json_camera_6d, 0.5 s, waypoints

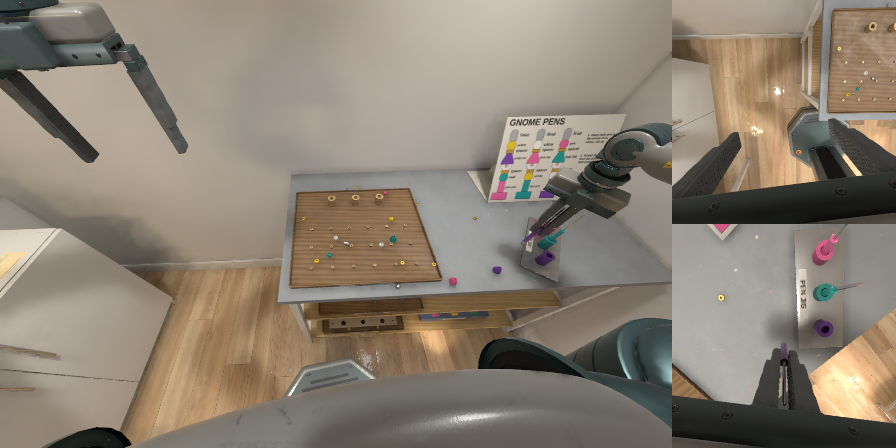R 564 14 621, 0 62 79, 69 57 -45, 10. L -327 -124 364, 0 62 79, 98 -14 11, 128. Base. Camera 1458, 0 -62 -79
{"right": {"position": [0.564, 0.014, 0.621], "rotation": [0.726, -0.539, 0.427, 0.688, 0.573, -0.446], "gripper": 0.010}, "left": {"position": [-0.327, -0.124, 0.364], "rotation": [-0.180, -0.772, 0.609, 0.984, -0.141, 0.112], "gripper": 0.128}, "base": [0.000, 0.000, 0.000]}

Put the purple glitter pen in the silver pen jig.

{"right": {"position": [0.644, 0.043, 0.609], "rotation": [0.727, -0.541, 0.423, 0.687, 0.571, -0.449], "gripper": 0.000}, "left": {"position": [-0.327, -0.124, 0.363], "rotation": [-0.180, -0.772, 0.609, 0.984, -0.141, 0.111], "gripper": 0.128}, "base": [0.000, 0.000, 0.000]}
